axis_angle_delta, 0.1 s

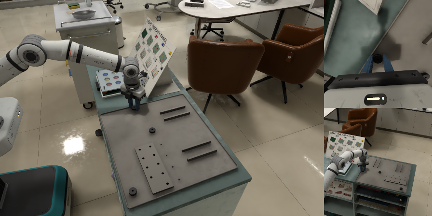R 761 -51 23, 0 1 -100, 74 -68 0, 28. Base. Camera 691 -918 781, 18 73 -66, 97 -22 1

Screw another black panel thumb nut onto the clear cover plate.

position: 0.0 0.0 0.0; gripper: 0.0
base: 0.0 0.0 0.0
